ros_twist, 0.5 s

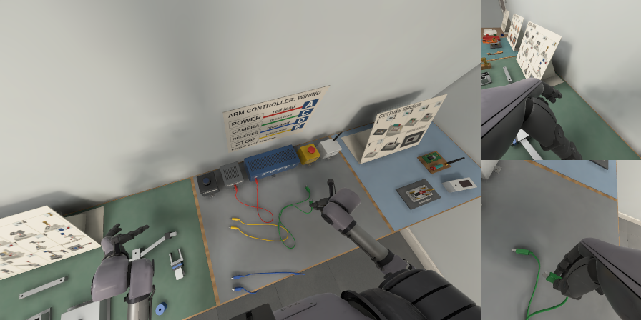R 229 -392 868, 23 49 -84, -33 -77 -54, 3, tips 14 38 124, 21 56 126, 5 56 125, -12 44 56, -28 40 51. L 367 369 993, 54 -29 -79, -28 -95 15, 96, tips 15 12 123, 26 -105 124, 5 -106 125, -16 -106 122, -40 -102 103. Base. Head -18 65. Camera 218 -19 1656, 40 -13 -91, -31 -95 0

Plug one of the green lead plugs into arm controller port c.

right_twist: {linear: {x: 0.151, y: 0.142, z: 0.013}, angular: {x: -0.05, y: -0.37, z: 0.11}}
right_gripper: {position: 0.000}
right_thumb: {thumb_x: 0.004, thumb_y: 0.018, thumb_z: -0.015}
right_index: {index_x: -0.001, index_y: -0.009, index_z: -0.005}
right_middle: {middle_x: 0.000, middle_y: -0.009, middle_z: -0.007}
right_ring: {ring_x: 0.000, ring_y: 0.000, ring_z: 0.000}
right_little: {little_x: 0.000, little_y: 0.000, little_z: 0.000}
left_twist: {linear: {x: 0.000, y: 0.000, z: 0.000}, angular: {x: 0.00, y: 0.00, z: 0.00}}
left_gripper: {position: 0.096}
left_thumb: {thumb_x: 0.000, thumb_y: 0.000, thumb_z: 0.000}
left_index: {index_x: 0.000, index_y: 0.000, index_z: 0.000}
left_middle: {middle_x: 0.000, middle_y: 0.000, middle_z: 0.000}
left_ring: {ring_x: 0.000, ring_y: 0.000, ring_z: 0.000}
left_little: {little_x: 0.000, little_y: 0.000, little_z: 0.000}
cmd_vel: {linear: {x: 0.000, y: 0.000}, angular: {z: 0.000}}
head: {pan: 0.00, tilt: 0.00}
